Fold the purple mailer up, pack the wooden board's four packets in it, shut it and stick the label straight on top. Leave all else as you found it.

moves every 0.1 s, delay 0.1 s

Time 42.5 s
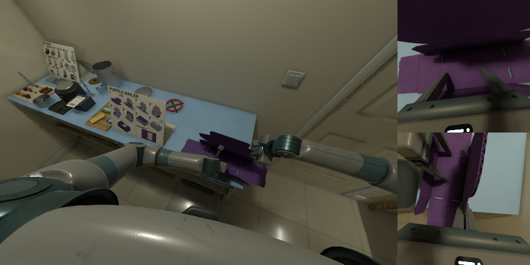C554 R566664334483591537536470589002e650588268 L525689336519586547593500463104e429632318 E512554

R489527478506499498500
R492527484505499498500
R494525489504500498500
R496524492502499499500 L498507499
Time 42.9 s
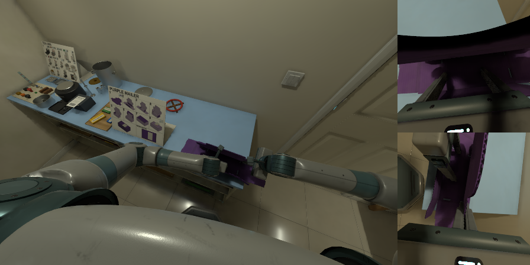C554 R563670327486588546534461585002e649596264 L525689336519586547593500463104e429632318 E512554

R498520496498499500500
R502506506493499502500
R507490518489499504500
R513480532487499505500
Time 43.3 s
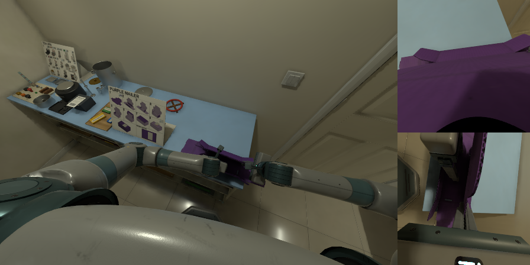C554 R562672325487586549534457584002e648599262 L525689336519586548593500463104e429632318 E512554

R517476544489500504500
R520483549490501503500 L498507498
R521492548491501502500e498476525
R516501536489501503500
